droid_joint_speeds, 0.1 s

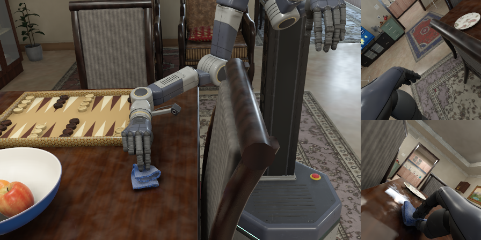R joints 58 23 -10 60 85 -51 -90, 549 -493 774, 65 4 -75, 75 4 66, 0, tips 9 37 124, 24 50 125, 7 56 127, -10 43 56, -22 42 51. L joints -84 72 48 100 -73 -96 -2, 424 -61 1057, 0 0 -100, -100 0 0, 96, tips 15 12 123, 21 -106 124, 4 -106 125, -13 -107 122, -28 -104 102. Torso joints 536. Camera 1323 -343 1316, -88 -6 -47, -4 100 -5

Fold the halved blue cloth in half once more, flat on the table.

[0.00, 0.00, 0.00, 0.00, 0.00, 0.00, 0.00, 1.00, -0.006, -0.091, 0.036, 0.017, 0.067, 0.020, 0.002, 0.061, 0.017, 0.003, 0.001, 0.014, 0.000, -0.002, 0.023, 0.00, 0.00, 0.00, 0.00, 0.00, 0.00, 0.00, 0.00, 0.000, 0.000, 0.000, 0.000, 0.000, 0.000, 0.000, 0.000, 0.000, 0.000, 0.000, 0.000, 0.000, 0.000, 0.000, 0.000]
